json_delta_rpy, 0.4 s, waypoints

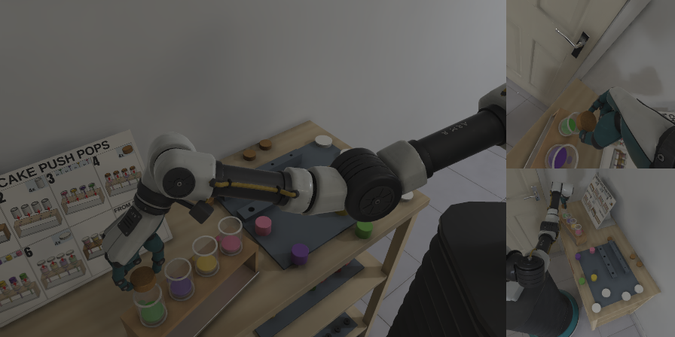R 680 -3 228, -1 0 -100, 74 67 -1, 24, tips 15 19 125, 15 72 126, 7 45 64, -10 42 58, -22 42 52. Base. Camera 484 382 803, 1 -76 -65, -100 -2 1

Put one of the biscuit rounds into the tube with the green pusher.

{"arm": {"position": {"x": -1.8, "y": 2.9, "z": -19.6}, "rotation": {"roll": 0.0, "pitch": -0.1, "yaw": 0.0}, "grip": 0.09, "thumb": {"thumb_x": 0.8, "thumb_y": 8.4, "thumb_z": -1.1}, "index": {"index_x": 0.9, "index_y": -7.9, "index_z": -1.2}, "middle": {"middle_x": 0.0, "middle_y": 0.0, "middle_z": -0.1}, "ring": {"ring_x": -0.1, "ring_y": 0.1, "ring_z": -0.1}, "little": {"little_x": 0.4, "little_y": -0.4, "little_z": 0.2}}, "base": {"forward": -0.1, "left": -0.2, "turn_left": 0.0}}
